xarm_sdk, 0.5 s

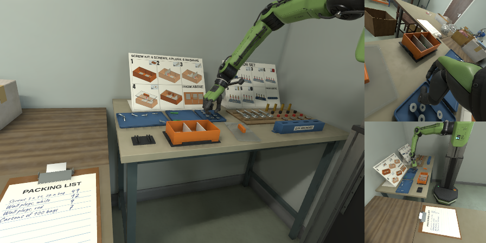R 278 -504 842, -7 0 -100, 85 52 -6, 15, tips 18 26 107, 17 68 108, 6 44 74, -10 41 66. Base. Camera 608 359 1156, -20 -91 -37, -98 17 11
arm.set_servo_cartesian([278.4, -503.7, 841.8, -176.7, -1.8, 121.1])
arm.set_gripper_position(132)
arm.move_thumb(17.7, 25.7, 106.8)
arm.move_index(17.1, 67.7, 107.9)
arm.move_middle(6.4, 43.6, 74.1)
arm.move_ring(-10.0, 40.7, 65.6)
base.move(0.0, 0.0, 0.0)

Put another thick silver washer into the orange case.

arm.set_servo_cartesian([241.3, -547.3, 834.0, -181.5, 0.4, 120.7])
arm.move_thumb(17.7, 25.7, 107.2)
arm.move_index(17.0, 67.6, 107.8)
arm.move_middle(6.4, 43.7, 74.2)
arm.move_ring(-10.0, 40.7, 65.7)
base.move(-0.2, 0.0, 0.0)
